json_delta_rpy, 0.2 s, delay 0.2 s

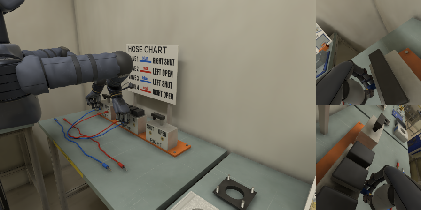R 486 -2 69, -2 17 -99, 7 -98 -17, 6, tips 12 36 124, 22 58 126, 5 56 125, -10 40 61, -21 40 55. L 433 299 69, 3 -7 -100, 28 -96 8, 5, tips 12 -36 124, 24 -57 126, 6 -57 126, -10 -40 61, -21 -40 55. Base. Camera 126 -841 465, 54 78 -31, 82 -57 1

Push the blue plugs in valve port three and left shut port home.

{"right": {"position": {"x": 3.3, "y": 0.4, "z": -0.5}, "grip": 0.00, "ring": {"ring_x": 0.1, "ring_y": 0.9, "ring_z": -1.1}, "little": {"little_x": -0.3, "little_y": 0.8, "little_z": -1.1}}, "left": {"position": {"x": 3.0, "y": 0.9, "z": -0.3}, "grip": 0.00, "thumb": {"thumb_x": 0.2, "thumb_y": -1.0, "thumb_z": 0.4}, "middle": {"middle_x": 0.5, "middle_y": 1.2, "middle_z": 0.2}, "ring": {"ring_x": 0.1, "ring_y": -0.4, "ring_z": -1.3}, "little": {"little_x": -0.3, "little_y": -0.8, "little_z": -1.0}}}
